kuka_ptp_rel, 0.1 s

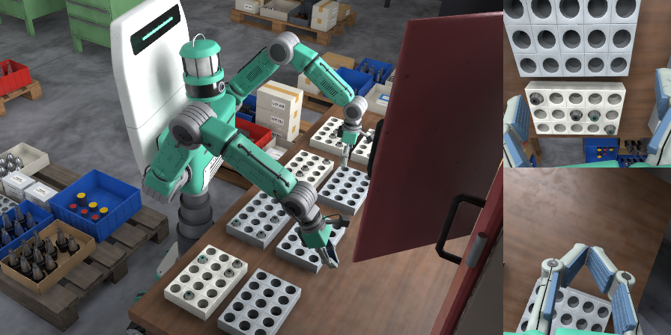R joints 158 14 -8 91 -4 -34 -12, 613 -436 1095, 52 -1 -85, -2 -100 0, 3. L joints 147 -3 6 90 -1 -56 8, 543 224 990, 0 0 -100, 0 -100 0, 116. Torso joints 230. Base. Camera 670 -1402 2100, -24 77 -60, 94 33 4

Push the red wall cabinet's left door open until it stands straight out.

R: PTP_REL {A1 1.51, A2 2.40, A3 -0.38, A4 -0.03, A5 -0.65, A6 2.47, A7 -1.75}
R: GRIP(6.4)
L: PTP_REL {A1 -0.06, A2 -0.01, A3 0.00, A4 -0.07, A5 0.00, A6 -0.03, A7 0.01}
